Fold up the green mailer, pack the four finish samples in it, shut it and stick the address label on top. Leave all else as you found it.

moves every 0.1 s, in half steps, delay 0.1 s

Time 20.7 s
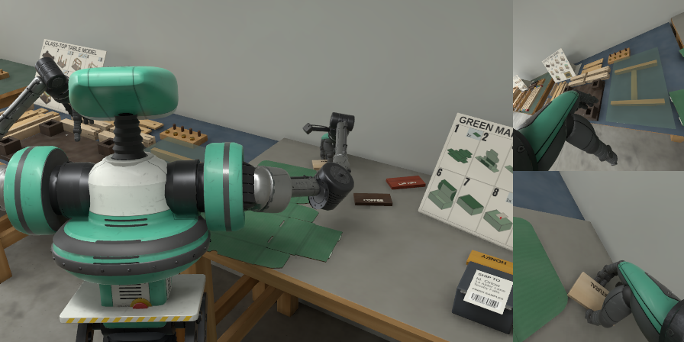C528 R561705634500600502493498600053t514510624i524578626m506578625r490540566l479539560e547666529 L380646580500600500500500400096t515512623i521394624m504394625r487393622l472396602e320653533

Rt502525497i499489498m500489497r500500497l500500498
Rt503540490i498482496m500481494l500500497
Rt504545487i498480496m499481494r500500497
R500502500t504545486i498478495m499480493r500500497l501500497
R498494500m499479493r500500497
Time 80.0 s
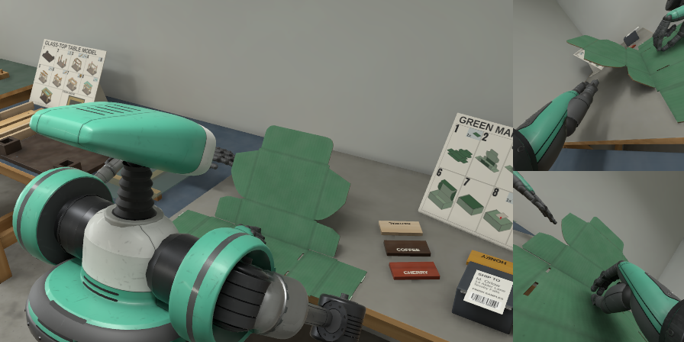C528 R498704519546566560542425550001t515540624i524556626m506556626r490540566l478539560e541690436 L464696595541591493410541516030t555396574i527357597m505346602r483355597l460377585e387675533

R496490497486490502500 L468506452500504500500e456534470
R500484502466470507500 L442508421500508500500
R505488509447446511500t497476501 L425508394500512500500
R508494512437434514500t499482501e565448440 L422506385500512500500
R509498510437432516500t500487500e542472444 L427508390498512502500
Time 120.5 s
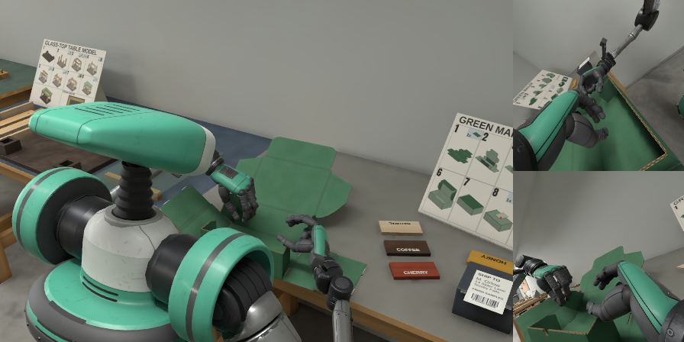C528 R519685508424516563550452572032t517523625i524570626m506570625r490540566l479539560e533698378 L490679524520598493415521549016t515470625i524439625m507439625r490460566l479461559e392681530

Rt485496498 L439448563474458512500t500502500i500495500m500495500
L422462576467446515500t500505500i500494500m500494500
Rt485496498 L415470581464440518500t500504500i500496500m500497500
L417478583462440518500t500508500i500493500m500493500
Rt485495499 L427492585458440519500t500503500i500497500m500498500
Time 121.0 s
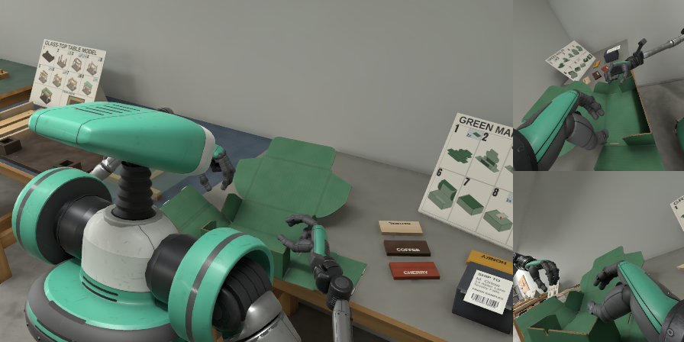C528 R519685508424516563550452572031t516524624i524570626m506570625r490540566l479539560e533698378 L470668542516595473401516499029t515475624i524431625m507431625r490460566l479461559e376674530

L447512588450442518500t500506500i500494500m500494500
L470532594442444517500t500504500
L494552598435446515500
Rt486494498 L509566601431446513500
L518572598429446512500
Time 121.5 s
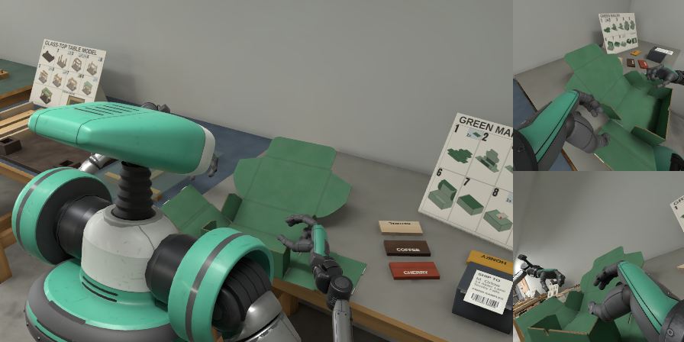C528 R519685508424516563550452572031t515524625i524570626m506570625r490540566l479539560e533698378 L464676564526573437414487450040t515481624i524426625m507425625r490460566l479461559e376673530

Rt485494498 L523568593429446512500
L528564584433450511500
Rt485493499 L538556565441458510500
L554540529458470509500
Rt485492499 L568524493476482508500
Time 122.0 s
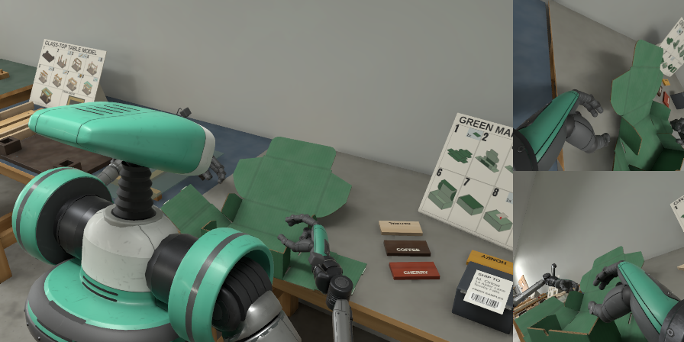C528 R519685508424516563550452572031t515524624i524570626m506570625r490540566l479539560e533697378 L472689582550535421441447439041t515481624i524425625m507425625r490460566l479461559e391674534

L577514466489492506500
L579508452493498505500e521514497
L577504450493500503500e519510497
Rt486492498 L565496452
L536480455502500500500
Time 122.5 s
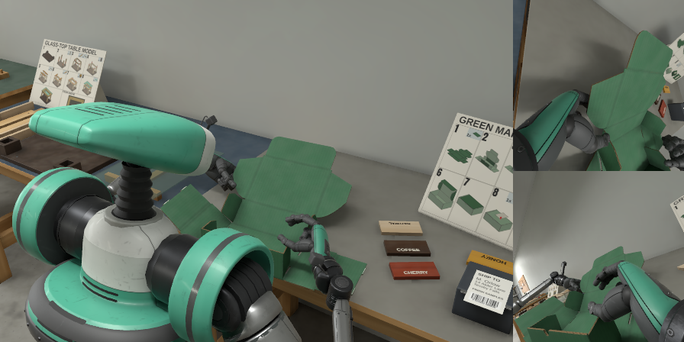C528 R519685508424516563550452572031t515524625i524570626m506570625r490540566l479539560e533698378 L491690570551531420445440442041t515481624i524425625m507425625r490460566l479461559e397677533

L509466457509500495500
L489458458520500489500
L479462454529500485500
L474466451536500480500
Rt486490499 L474472449540500478500r499500501
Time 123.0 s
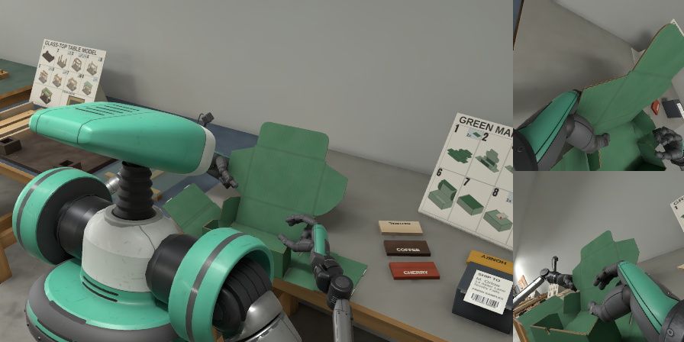C528 R520685508424516563550452572031t515525624i524570626m506570625r490540566l479539560e533698379 L488681559555541427440459431041t515481624i524425625m507425625r490460566l479461559e383681528

L476480451538502480500
L479488456534502481500
L482494462529502483500
L485496469525500486500r500499500
Rt486490499 L491498480518500491500
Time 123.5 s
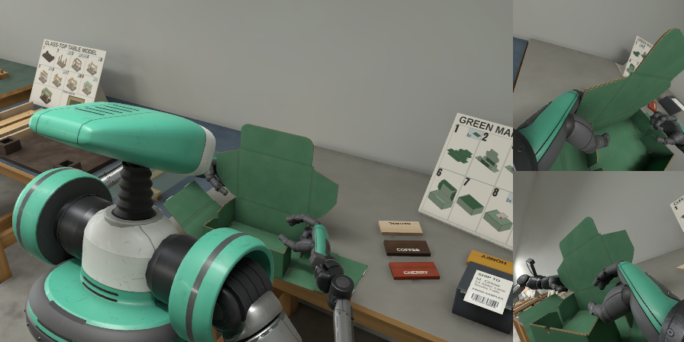C528 R520685508424516563550452572031t515524624i524570626m506570625r490540566l479539560e534697378 L483678548563551441436491424041t515481624i524425625m507425625r490460567l479461560e367682520

L496500487511502496500
L499500496505502497500
Rt486490498
hold
L502500500
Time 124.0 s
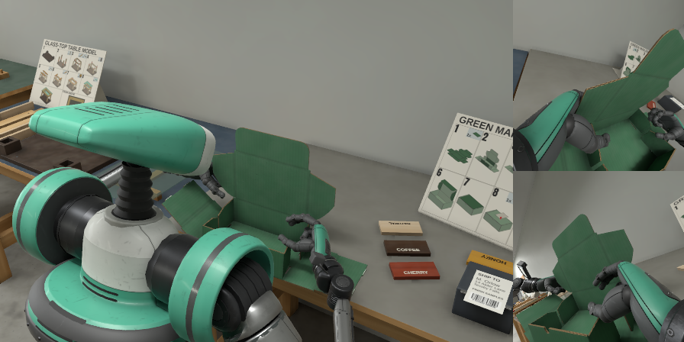C528 R520685508424516563550452572031t515524624i524570626m506570625r490540566l479539560e534697379 L482678547564552444435497424041t515481624i524425625m507425625r490459566l479461559e365682518

R500516502502500500500 Lr501501500
R500518502495500503500
R500520502489500506500t494496500
R500522502480500511500m500499500 Li500501501
R498522502473500514500t497498501i500499500 Lr500500499
R498520502471500515500t496497501
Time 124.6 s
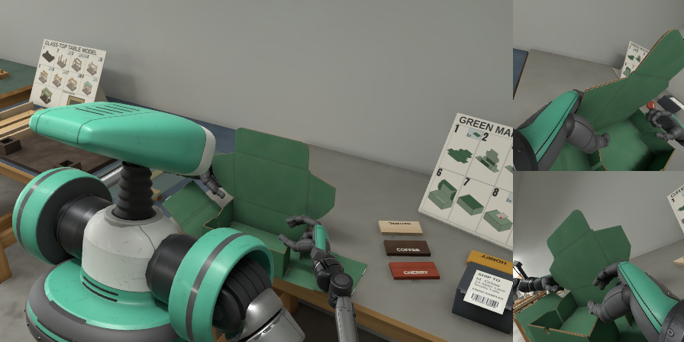C528 R520686508423519561553464577029t518526624i524570626m506570625r490540566l479539560e543688377 L482678547564552443435497424041t515481624i524425626m507425625r491460566l479461559e364682518

R498518502473500514500t494496501 Lr499500500
R498516502480502511500t492496500
R500512500485502508500t491495500 Li500501499
Rt490495500
Rt489495500 Lr500499500
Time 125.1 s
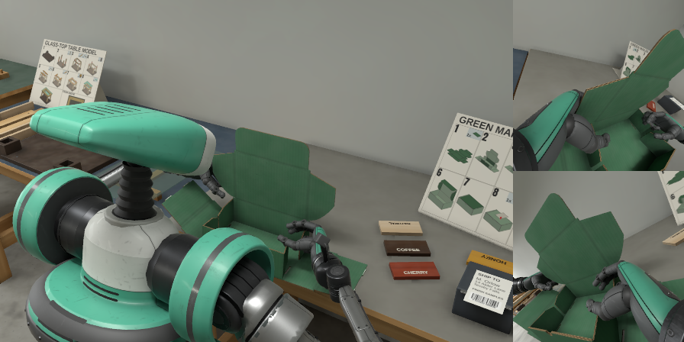C528 R520689509422523558556486582028t519526625i523569626m506569625r490540566l479539560e553674378 L482678547564552443435497424041t515481624i524425626m507425625r490460566l479461559e364682518

Rt489495499
Rt489495499
Rt488495499
hold
Rt487494500
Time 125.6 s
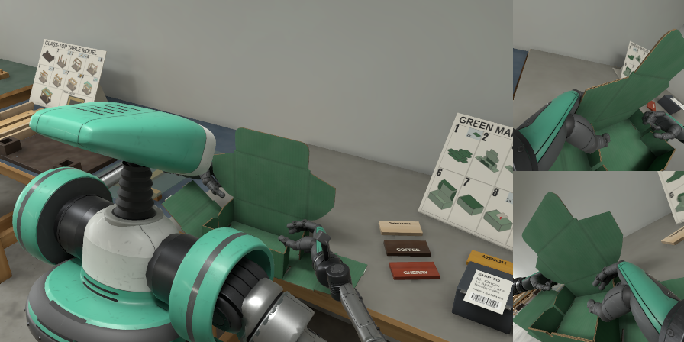C528 R520688509422523558556486582028t517526624i523569626m506569625r490540566l479539560e553674378 L482678547564552443435497424041t515481624i524425625m507425625r490459566l479461559e364682518

R498510500t487493500
Rt487492499i500501500
Lr500500501
R498510500500498502500t486492499m501501501
R500510500t486491499i500501500m501502501
Rt486491499
R498512500m500501500
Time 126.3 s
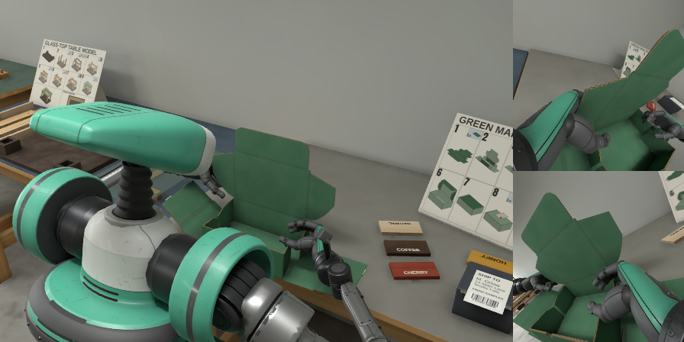C528 R520688509421523557556488582032t516523624i524571626m507571626r490540566l479539560e553674379 L482678547564552443435497424041t515481624i524425625m507425625r490460566l479461559e364682518

Rt487492499 Li501500500r500501500
Rt486492498m499500499
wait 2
R498512500t486492499 Li499500500
Lr500499500
L501498504
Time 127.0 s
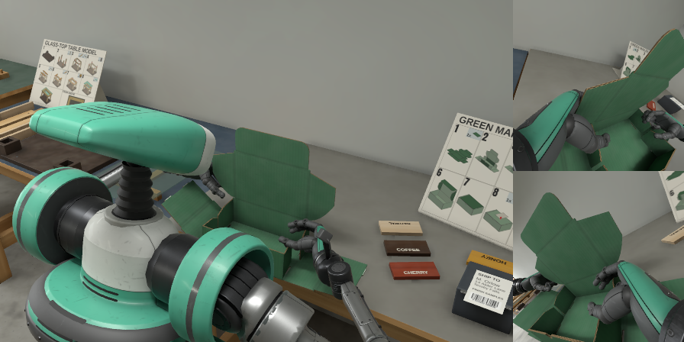C528 R520688509421523557556488582034t515522624i524571626m506571625r490540566l479539560e554673379 L482678547564552443435497424041t515481624i524425625m507425625r490460566l479461559e364682518

Rt486493499 L495494515
L481488531
Rt486494499 L457480550
L435474560
L417472561504502501500
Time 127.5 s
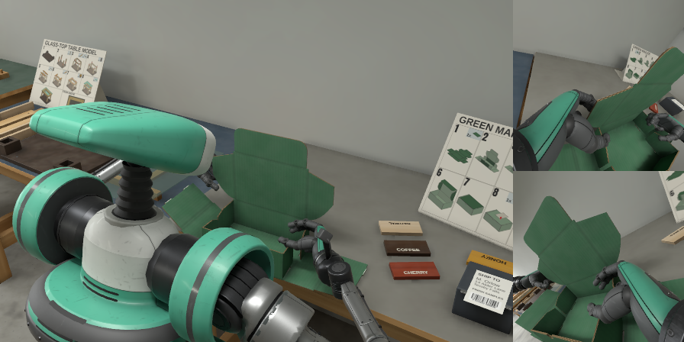C528 R520688509421523557556487582034t515521625i524571626m506571625r490540566l479539560e554673379 L474674556564552443435497424041t515481624i524425625m507425625r490460566l479461559e363680519

Rr499500499 L410474552514510502500t500498500
Rt486495498 L417480533532524503500t500494499i500503500m499502500r500500499l500500499
Rm500501501 L429484512550538506500t500497500m500503500r500500499l500501500
Rt486496498 L442486494566550507500t500497500i500502500m500501500
L450486481574556506500t500501500r500500501l500500501
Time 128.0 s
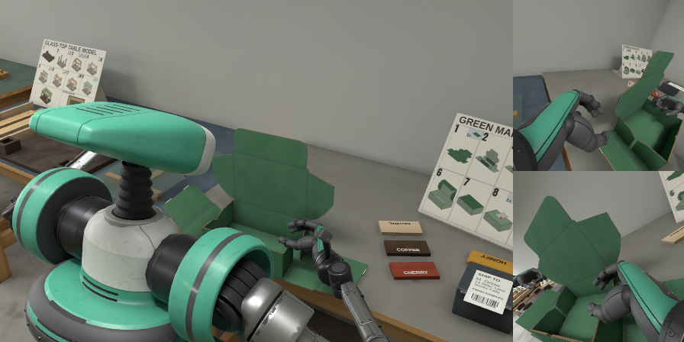C528 R520688509421523557556488582034t515522624i524571626m507572626r490540566l479539560e554673379 L453670563549572451419517444035t515477624i524428625m506427625r490460566l479461559e358675518

L454492470573558500500m499500500
Rm500499500 L455506464564560493500t500496500i500503500m500503500r500500499l500499499
L458526462553562485500t500498500r500500499l501500500
Rm499499499r501500500 L457542464544562477500t500496500i500505500m500504500r499500500
Rr501500501 L461552469537562474500t500497500i500505500m500505500r500500501
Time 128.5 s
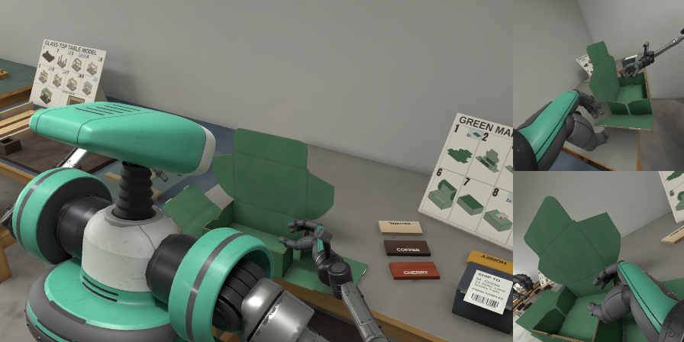C528 R520688509421523557556488582034t515522624i524571626m507571626r490540566l479539560e554673379 L440673556539588474409542507030t515475624i524431625m506430625r490460566l479461560e358681514

L466552474529556474500t500496500
R498512500 L477540482519542481500t500499500i500501500m500501500
L486524487512528490500t500495499i500503499m500502499r500500498l500500498
Rm500499500r499500500 L495510495507514497500t500499500i500501500m500502500r499500500l500500499
Rt487495499 Lt500498500i500502500r500500499
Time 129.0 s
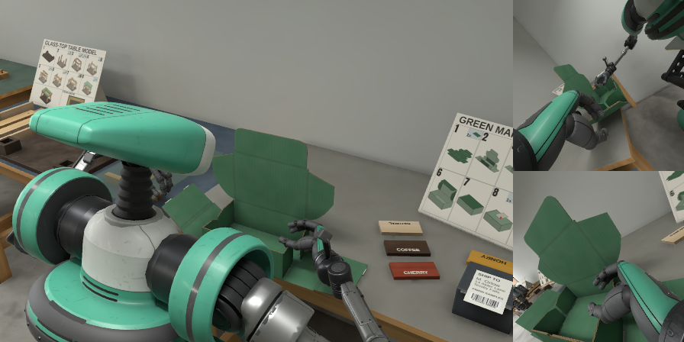C528 R520688509421523557556487582033t515522624i524571626m506571625r490540566l479539560e554673379 L434682552544586476425550542020t515470624i524436625m506435625r490460565l479461559e361687512

Lt500495499i500503500m500503500r500500498l500499499
Lt500501500i500499500m500500501r500500501l500500501
Li500499500m500499500
hold
hold
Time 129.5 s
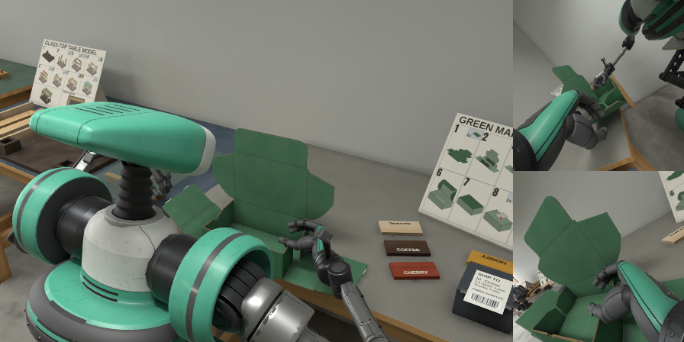C528 R520688509421523557556488582033t515522625i524571626m506571625r490540566l479539560e554673379 L434682552544587476425550543021t515471624i524436625m506435625r490460566l478461560e361687512

R498510500
R498510500504500499500t487496499
hold
Rt488497498m500501500
hold
hold
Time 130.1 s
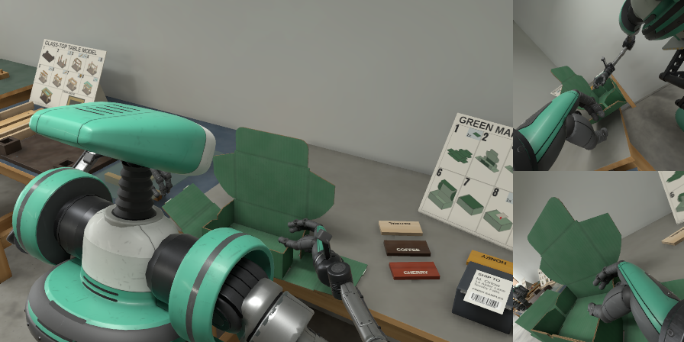C528 R520688509421523557556486582033t514523624i524571626m506571625r490540566l479539560e553674379 L434682552543587476424550543021t515471624i524436625m506435625r490460566l478461560e361687512

Rt488496499
Rm500499500
Rt489496499 L502504500
L502516502
L506532501
L515552494
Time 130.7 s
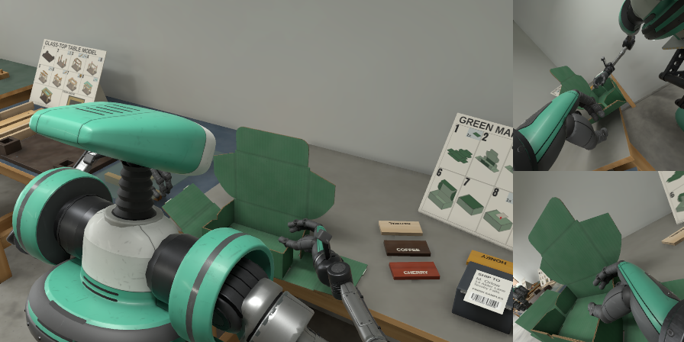C528 R520688509421523557556486582033t514523624i524571626m506571625r490540566l479539560e553674379 L435684552544587476424550542021t515471624i524436625m506435625r490460566l478461560e361688511

L524562488498502498500t500502500i500498500m500499500
L531546485497502495500
Rt489495499 L533518483497500493500t500505500i500495500m500495500e506514489
L536480482497500491500m500495500
Rm499499500 L536456480495500491500t500504500i500496500m500495500
